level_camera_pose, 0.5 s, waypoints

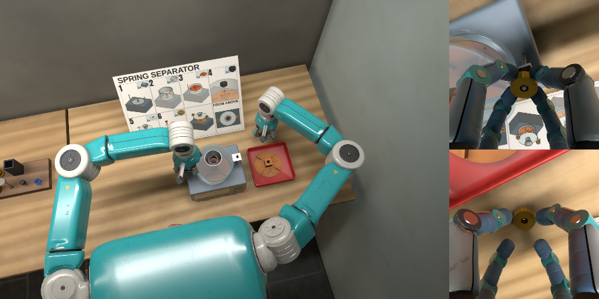R 140 1203 604, 0 100 0, -52 0 85, 36, tips 0 -25 123, 24 0 123, 0 25 123, -24 0 123. L -123 1086 421, 0 100 0, -80 0 -59, 20, tips 0 17 123, 17 0 122, 0 -17 122, -17 0 123. Base. Camera 1246, -1 92 40, 100 1 0
R535801401500600500448500585036t500500500i500500500m500500500r500500500 L469771355500600500420500441020t500500500i500500500m500500500r500500500 B500500500

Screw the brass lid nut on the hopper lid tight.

L469771355500600500419500441025t500504500i503500500m500497500r497500501
